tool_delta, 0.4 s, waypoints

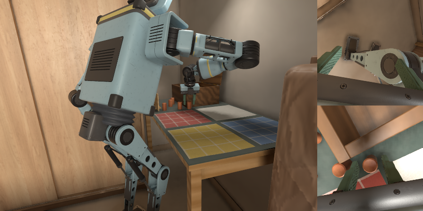R 180 251 1035, 0 96 27, 100 0 -2, 46. L -284 610 1112, 48 87 -10, 72 -46 -51, 110. Base. Camera 1073, -1 24 97, 100 6 0

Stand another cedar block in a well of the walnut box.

R500500500500500500473 L500500500500500501500 B500500500
